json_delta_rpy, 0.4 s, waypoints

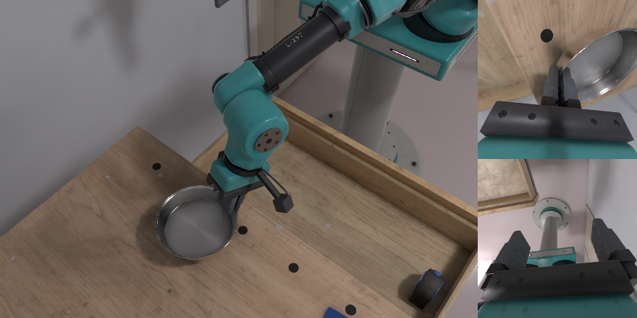R 583 -194 381, 0 0 -100, 0 -100 0, 94. L 877 113 215, 34 -10 -94, 90 -25 35, 4. Camera 1183 440 957, -43 -41 -81, -64 77 -5

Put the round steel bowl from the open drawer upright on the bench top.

{"right": {"position": {"x": -0.1, "y": -0.2, "z": 0.0}}, "left": {"position": {"x": 5.7, "y": -0.5, "z": -20.0}, "rotation": {"roll": -0.1, "pitch": -0.6, "yaw": -0.1}, "grip": 0.00}}
